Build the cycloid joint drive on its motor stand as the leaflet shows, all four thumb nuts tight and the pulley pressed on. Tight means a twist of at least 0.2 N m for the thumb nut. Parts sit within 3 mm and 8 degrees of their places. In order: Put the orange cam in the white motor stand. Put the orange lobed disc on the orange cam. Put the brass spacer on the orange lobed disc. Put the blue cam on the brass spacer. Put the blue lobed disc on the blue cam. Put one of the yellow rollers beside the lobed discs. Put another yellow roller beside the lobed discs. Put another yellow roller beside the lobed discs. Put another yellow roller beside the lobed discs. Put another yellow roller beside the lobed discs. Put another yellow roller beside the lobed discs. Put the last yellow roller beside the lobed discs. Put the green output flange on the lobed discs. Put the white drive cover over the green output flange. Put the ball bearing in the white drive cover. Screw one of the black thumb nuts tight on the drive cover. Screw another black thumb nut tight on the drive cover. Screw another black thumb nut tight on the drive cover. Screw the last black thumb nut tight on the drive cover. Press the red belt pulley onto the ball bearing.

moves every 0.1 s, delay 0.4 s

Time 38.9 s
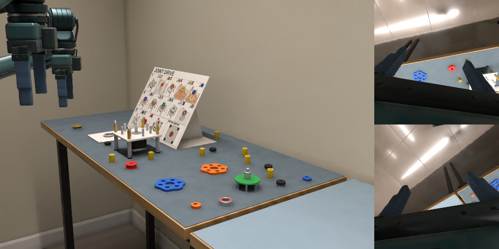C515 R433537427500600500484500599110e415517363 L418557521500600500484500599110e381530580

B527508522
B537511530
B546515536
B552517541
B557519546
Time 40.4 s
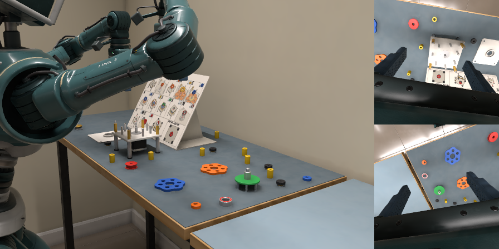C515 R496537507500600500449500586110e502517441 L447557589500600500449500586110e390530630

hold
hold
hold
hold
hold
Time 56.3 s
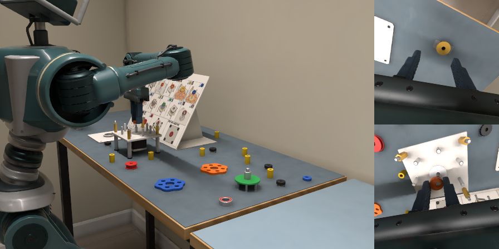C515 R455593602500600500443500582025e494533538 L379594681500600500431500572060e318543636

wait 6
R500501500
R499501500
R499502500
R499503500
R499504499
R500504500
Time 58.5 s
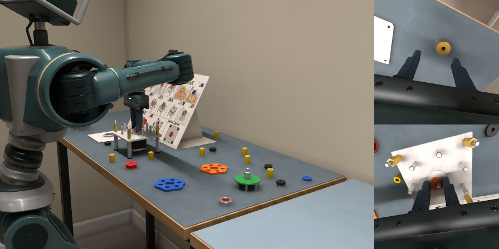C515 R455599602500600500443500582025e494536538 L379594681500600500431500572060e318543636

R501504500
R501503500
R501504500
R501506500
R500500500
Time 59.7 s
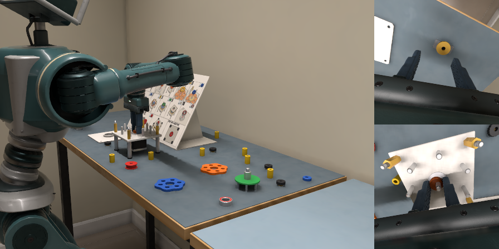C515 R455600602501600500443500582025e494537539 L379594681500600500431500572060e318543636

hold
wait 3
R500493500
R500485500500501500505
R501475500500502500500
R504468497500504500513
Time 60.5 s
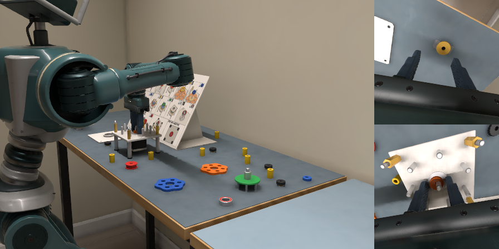C515 R455600602501600500443500582035e494537539 L379594681500600500431500572060e318543636

R514472488500507500500
R525482478499510500513
R532492474500511501500
R534498474500511501509
R535502473499512500500
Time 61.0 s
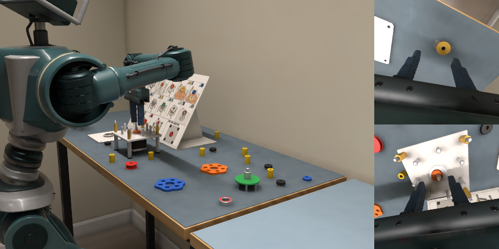C515 R457589601501600501447500585052e496530535 L379594681500600500431500572060e318543636

R536503472499512500510
R538503472500511500500
R539503472500511500510
R539505472499512500500
R539506473499512499509e508501466
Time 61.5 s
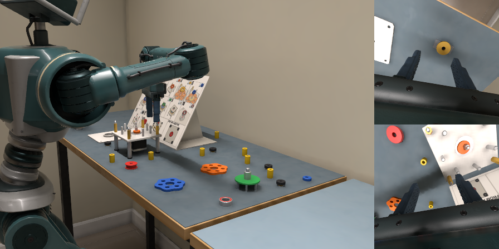C515 R475586587500600500467500594075e507530516 L379594681500600500431500572060e318543636

R537507474500511499500e506501467
R536508474500511500506
R535510475500511500500
R534511478500511500500
R534518479499510500500
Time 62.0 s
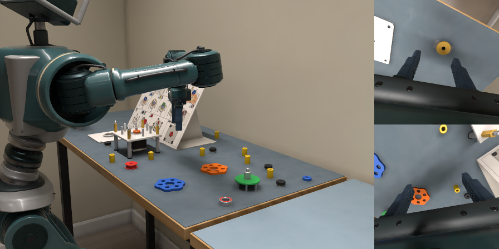C515 R496588571500600500488500599098e513532496 L379594681500600500431500572060e318542636

R534526480499509500500
R530532483500509500500
R523535487500509499500
R512536493500506499500
R503535497
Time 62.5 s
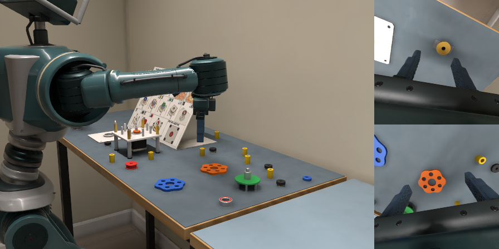C515 R515596559500600500508500600104e514537483 L379594681500600500431500572060e318542636

R501528499e500509501
R501519500
R500509501
hold
hold
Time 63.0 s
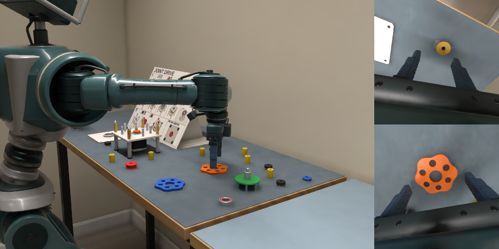C515 R524615554500600500519500598104e514545481 L379594681500600500431500572060e318542636

hold
R500500499500501500495
R499500499500502500500
R499500500500501500493
hold
R500500500500500500493
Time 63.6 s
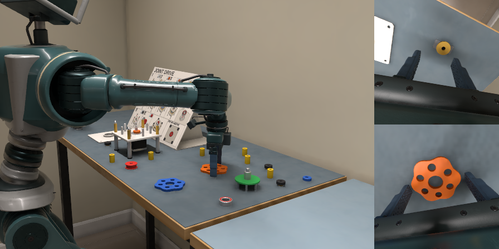C515 R524619554500600500519500598104e514546482 L379594681500600500431500572060e318542636

hold
R500500500500500500493
hold
R500500500500500500493
R500500500500500500504
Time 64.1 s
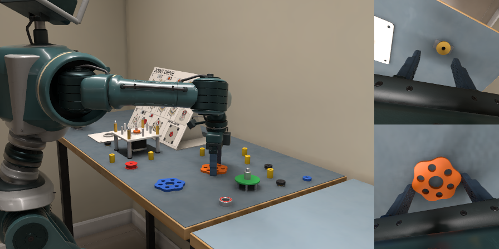C515 R523619554500600500520500598090e514546481 L379594681500600500431500572060e318542636

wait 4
R500493500
R499484501
R495473503500502500500
R492466505500504500500
R484464509500507500500
R476465513500510500500
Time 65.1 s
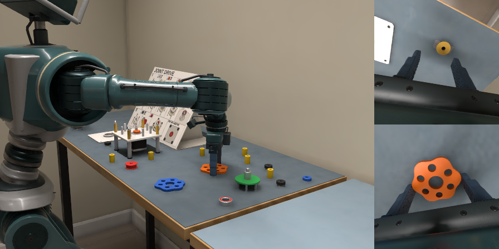C515 R523616554500600500520500598089e514545481 L379594681500600500431500572060e318542636

R468467517500511501500
R463470521500512501500e498481522
R460476525499512500500
R459481527500511500500
R460487527500511500500
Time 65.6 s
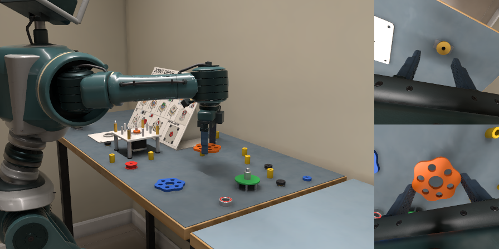C515 R515598559501600500533500595089e514537485 L379594681500600500431500572060e318542636

R461493526500512500500
R461494527501513500500
R460494528501513501500
R460497529500513501500
R460499530500513500500
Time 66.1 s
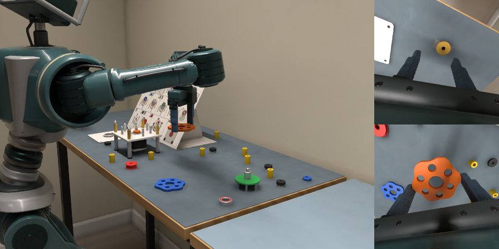C515 R492588572501600499553500585089e511530502 L379594681500600500431500572060e318543636

R461499531500513500500
R463500530501513500500e478494536
R469504527501511500500
R476508524501509500500
R483512519
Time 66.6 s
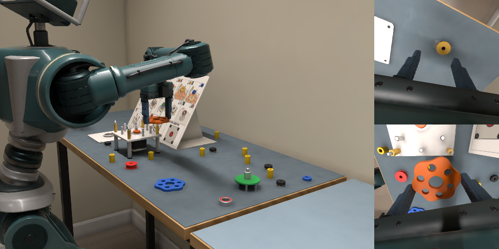C515 R470586588500600499572500569089e503527524 L379594681500600500431500572060e318543637

R490513512500502500500
R496508505
hold
hold
R499502498
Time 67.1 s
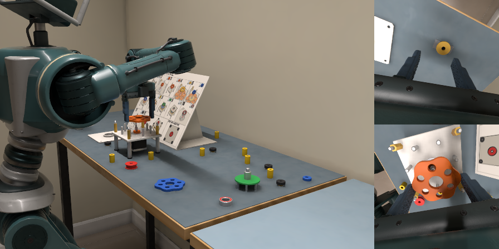C515 R456590601500600500582500557089e494528537 L379594681500600500431500572060e318543637

R497506497500501500500
R498511497
R499513499
R500512500
R500509500
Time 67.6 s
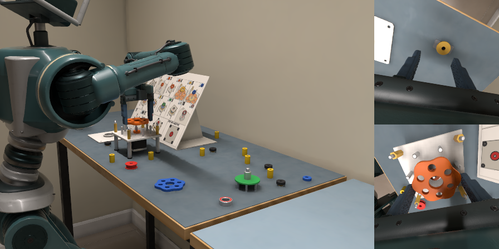C515 R455592601500600500583500556089e494529537 L379594681500600500431500572060e318543637

hold
hold
hold
R500500500
hold
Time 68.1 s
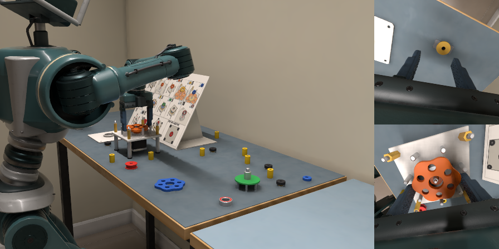C515 R455598601500600500583500556089e494532538 L379594681500600500431500572060e318543636

hold
R500501501
R500502501
R500503500
R500503500
R500502500
R500502500
R500503499
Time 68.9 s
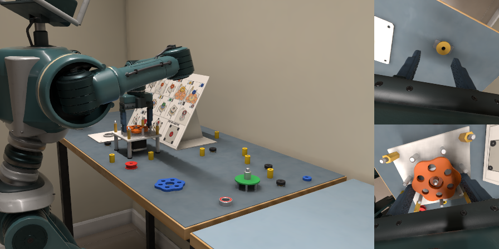C515 R455598601500600500583500556089e494532538 L379594681500600500431500572060e318543636

R500503499
R500503500
R500503500
R500503500
R500502500
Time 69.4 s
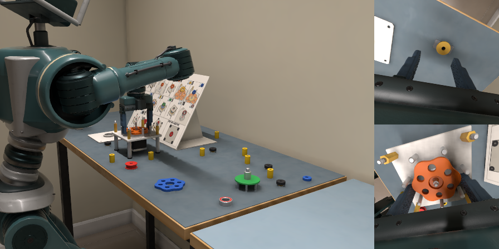C515 R455600601500600500583500556089e494533538 L379594681500600500431500572060e318543636

R500503501
R500504501
R500500500
hold
hold
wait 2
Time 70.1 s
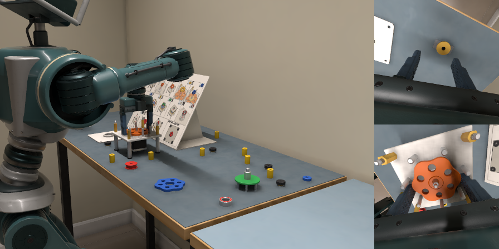C515 R455601601500600500583500556089e494533538 L379594680500600500431500572060e318543636

hold
R500500500500500500514
R500500500500500500508
hold
hold
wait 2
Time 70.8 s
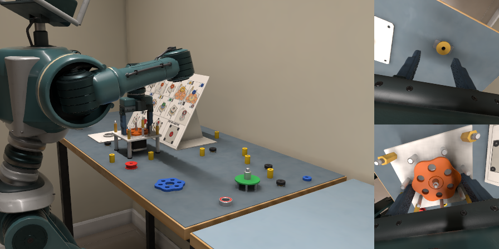C515 R455601601500600500583500556097e494533538 L379594681500600500431500572060e318543636

R500492501 L500501501
R500483501 L499502501500501500500
R500474500500499500500 L498504502
R503467497500498500497 L498505503500502500500
R515471488500495500507 L498506503500502500500
R526479479500492500504 L499506503500502500500
R532490475500490501500 L499506503500503500500
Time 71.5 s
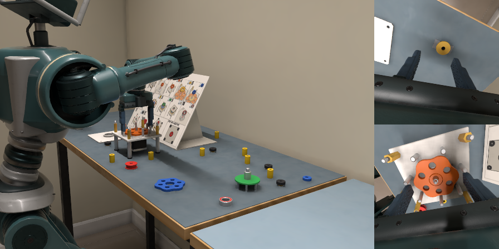C515 R455594601500600500583500556097e494530537 L379595681500600500431500573060e318543636

R534498475500489500495 L499506503
R535502475499489500500 L498507504500502500500
R536502475499489500495 L498507504500503500500
R537502475500489500500 L499507503
R537502474500489500496 L500507503501502500503
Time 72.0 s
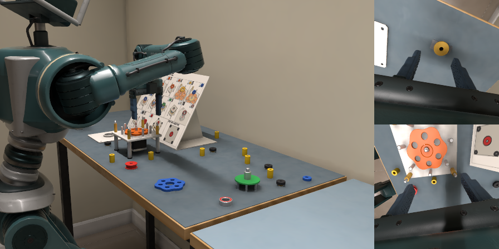C515 R468584591500600501573500568084e503526523 L378598683500600500435500576060e318543637

R538502474499489500500 L500507503501503500500
R539503474499489500495 L499507502
R539504474500490500500 L499506501500502500496
R539504474500489499495e505503468 L499506501500502500500
R540505475500489499500e503503471 L499507501500502500500
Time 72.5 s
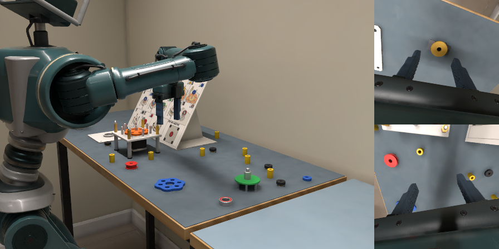C515 R489585577500600500557500582075e511530505 L377602685500600500438500579063e319543637

R540505477500489500495e502505474 L499508501500503500500
R539505476500489500500 L499507501
R539503476500489500497 L500506502500502500500
R539502477499489500500 L500507501500502500503
R540502477499489499496 L500507500
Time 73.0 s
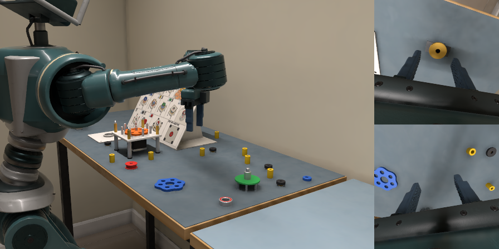C515 R511588563500600500539500592060e514533488 L377606685500600500442500581059e319543637

R540503476500489499500 L500507500500501500495
R539504476500489500496 L500507500
R538504477500489500500 L500507500
R538504478500488499497 L500507500
R538504478500488499500 L500507500
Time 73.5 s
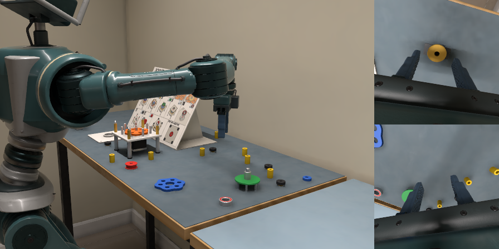C515 R533589550500600500518500598053e513536477 L377610686500600500444500583058e320543638

R538505479500489500497 L499507500
R538505480500489500500 L500507500
R536504482500490499500 L500506500500500500503
R527502486500493499500 L500504500
R516501491500495499500 L500503500500500500496
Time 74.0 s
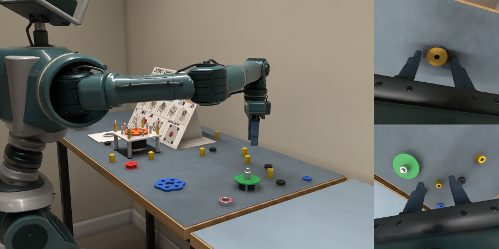C515 R554592537499600500497500600043e513538475 L377614686500600500444500583057e320543638

R507501496
R502500498500499500503
R500500500500500500500
R500500501500500500495
R500500500
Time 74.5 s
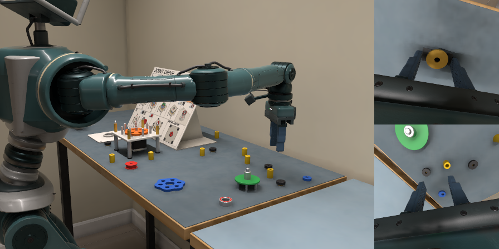C515 R567593531500600500485500599043e514540478 L377616686500600500444500583056e320543639

hold
hold
hold
L500500500500500500494
L500501500
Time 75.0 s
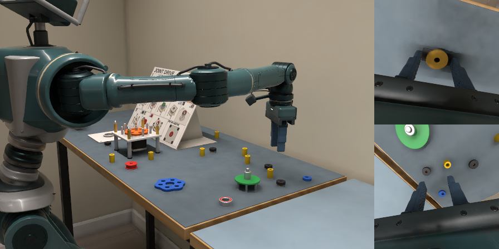C515 R567593531500600500484500599041e514540478 L377616686500600500444500583056e320543639

L500501501500500500494
hold
L500500500500500500494
hold
L500500500500500500494
L500500500
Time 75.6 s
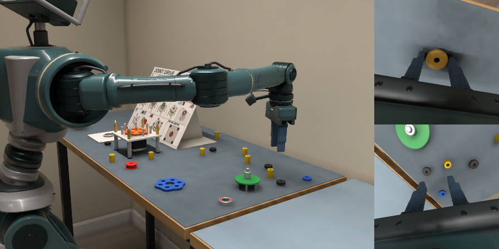C515 R567593531500600500484500599041e514540478 L377616686500600500444500583045e321543639

hold
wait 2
L500493500
L501485499
L502478498
L504473497e498503498
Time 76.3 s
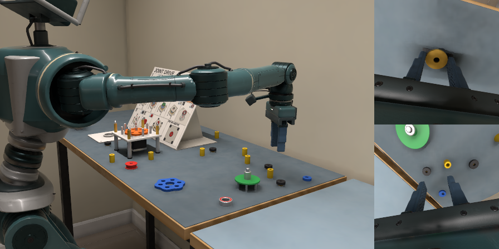C515 R567593531500600500484500599041e514540478 L377616686500600500444500583041e321543639

Re500496501 L510473490
L515475482
L522478475
L529481468
L533483464
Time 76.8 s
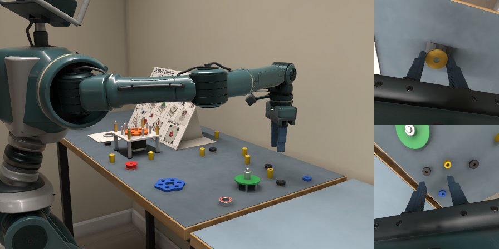C515 R567593531500600500484500599041e514539478 L379604684500600500444500583041e319543638

L534485463
L534487463
L532489465
L531491468
L530493470
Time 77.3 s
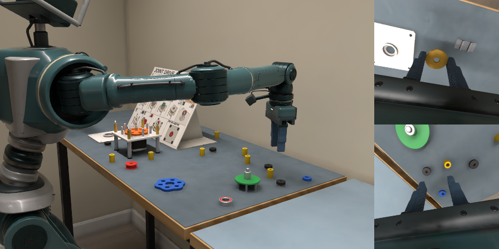C515 R567593531500600500484500599041e514539478 L395594666500600501444499583041e323543641

L530494470
L530494470e533499516
Re500498501 L531495470e535496515
L531497470
L530497469
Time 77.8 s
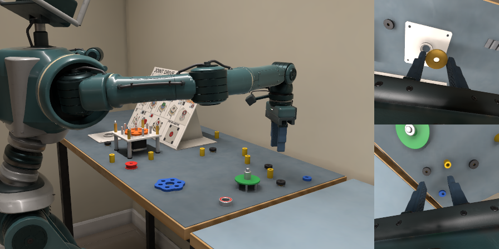C515 R567593531500600500484500599041e514539478 L412589648500600500444500583041e337545651

L529496468
L529496469
L529496470
L529497470
L528499469
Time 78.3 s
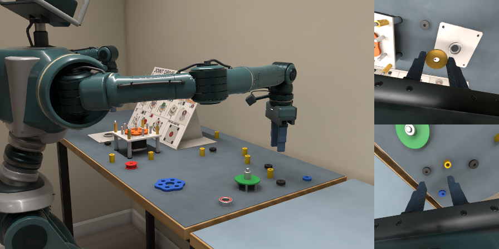C515 R567593531500600500484500599041e514538478 L429587631500600500444499583041e359543658

L529501467
L529502467e546496492
L526506469
L521510474
L513513482
